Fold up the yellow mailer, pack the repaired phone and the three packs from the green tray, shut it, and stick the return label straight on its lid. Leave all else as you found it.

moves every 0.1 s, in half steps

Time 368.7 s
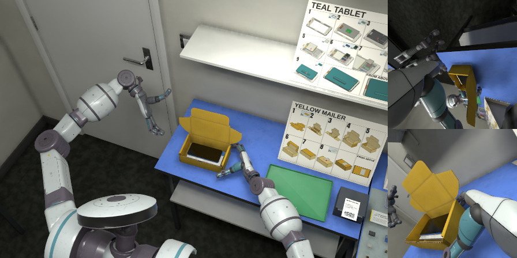C553 R516916516412534533535500593119t521465640i530650639m506651641e587890364 L454875557596509475522423559119t522544630i530340631m505340632e331863505

Rt500499500
Rt500503501i500498502m500496503
Rt500505502i500496503m500494504
Rt500505502i500496504m500494504
Rt500502501i500496504m500495504
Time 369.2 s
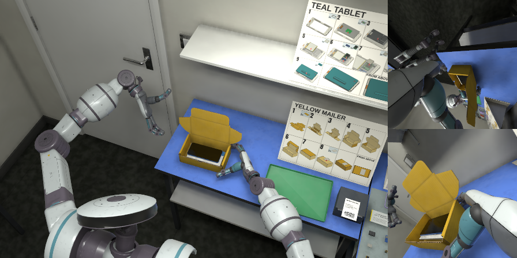C553 R516916516412534533535500593119t521469641i530647643m506645645e587890364 L454875557596509475522423559119t522544630i530340631m505340632e331863505

Ri500496504m500496504
Ri500494504m500495503
Rt500501500i500498501m500494504
Rt500503501m500494503
Rt500504503i500501499m500495503
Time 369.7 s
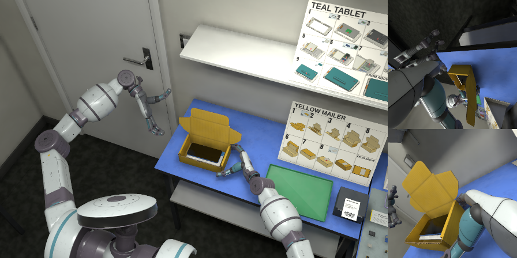C553 R516916516412534533536500593119t521472643i530644645m506638650e587890364 L454875557596509475522423559119t522544630i530340631m505340632e331863505

Rt500504503m500499500
Rt500504503
Rt500505503
hold
Rt500503502
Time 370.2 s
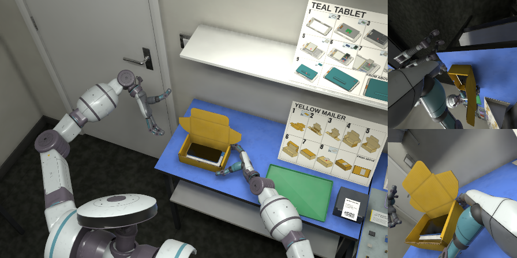C553 R516916516412534533536500593119t521477647i530644645m506638650e587890364 L454875557596509475522423559119t522544630i530340631m505340632e331863505

Rt500504502
hold
Rt500505503
hold
Rt500503502
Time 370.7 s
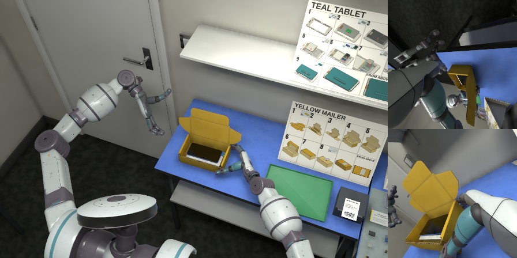C553 R516916516412534533535500594119t521482650i530644645m506638650e587890364 L454875557596509475522423559119t522544630i530340631m505340632e331863505

Rt501503501i500498501
Rt501510502i500493503m500497501
Rt501519504i500487505m500493502
Rt500525504i500484505m500490502
Rm500490501
hold
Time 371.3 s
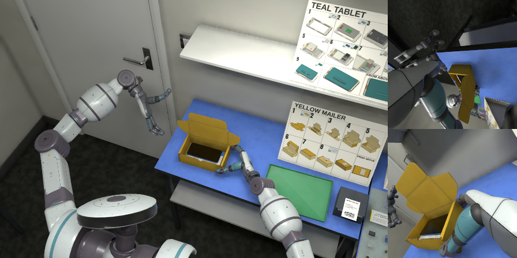C553 R516916516412534533536500593119t522493652i530635648m506634651e587890364 L454875557596509475522423559119t522544630i530340631m505340632e331863505

Rm500492501
hold
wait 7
R499502502
Rt499524505i500485507m500484505
hold
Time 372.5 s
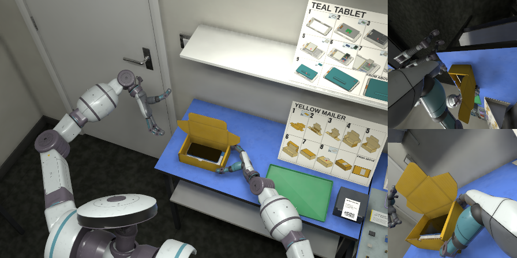C553 R516916516412534533536500593119t521493653i530635649m506633652e587890364 L454875557596509475522423559119t522544630i530340631m505340632e331863505

hold
R497504500500500500500
Ri499485505m500487502
L501500498t500498501i500502502m500501502
L512500495t500494504i500506505m500505505
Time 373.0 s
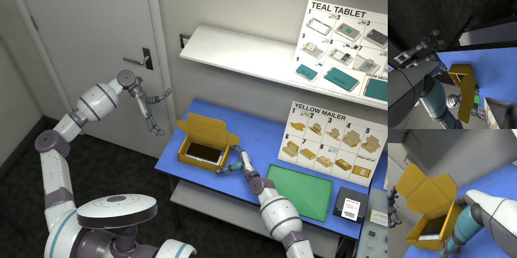C553 R516916516412534534536500593119t521489653i530637650m506633654e587890364 L454875556596509475522423559119t522544631i530341632m505340632e331863505

L524502491t500492508i500509508m500508508
L530502487503500500500t500489510i500511510m500511510
L530500487t500488510i500511510m500511510e507496504
L529498485t500489507i500512509m500512509
L529500488501500498500i500512508m500511508
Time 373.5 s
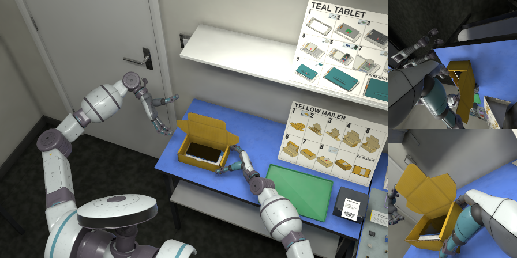C553 R516916516412534534536500593119t521489653i530637650m506633654e587890364 L461875553597509475522422558119t521528644i529358646m506356647e333863506

L530500487t500496502i500512507m500511507
L529502485501502498500t500498502i500511507m500511507
L529502485t500498501i500511505m500512504
L530502487501500498500t500496502i500511503m500512502
Rt500529505i500485505 L532500485503500500500t500493504i500510502m500512501
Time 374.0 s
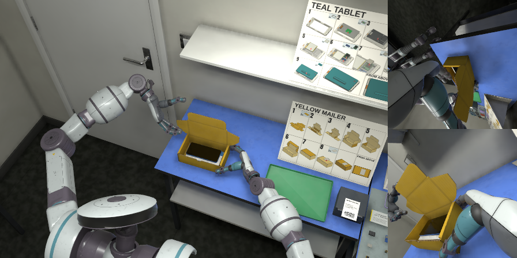C553 R516916516412534534536500593119t521489653i530637650m506633654e587890364 L469875549596508475521421557119t522522647i529376654m506374654e336864507

L529500485503500500500t500491505i500508500m500511500e510494504
L525500490t500489505i500508500m500511500
L521502494t500489504i500509500m500511500
L520502496t500490502i501510500m500511500
L520500496t500492501i501511500m500511500
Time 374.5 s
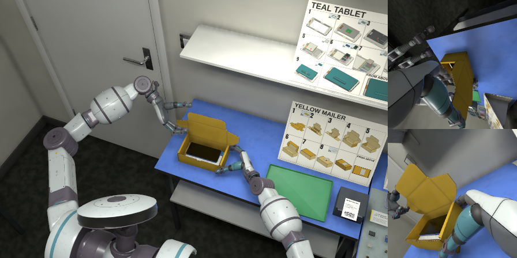C553 R516916516412534533536500593119t521489653i530637650m507633654e587891364 L475876547596508475521420556096t521507653i530390654m506392655e339863508

L519500493t500491500i500511500m500511500
L519500493t500491500i500511500m500511500
L517502493t500489500i500511500m500511500
L514500496t500489500i500511500m500511500
Rt500530505m499487502 L507500498t500489500i500505500m500505500
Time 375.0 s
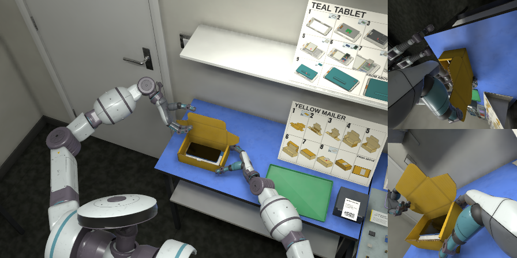C553 R516916516412534534536500593119t521489653i530637650m507633654e587891364 L479875545596508475521420556064t522492653i530407655m506409655e342863508

L503500500t500489500i500505500m500504500
Lt500489500i500503500
Lt500489500
Lt500499500i500501500
Lt500494499i500505499m500502499
Lt500499500i500501500m500499500
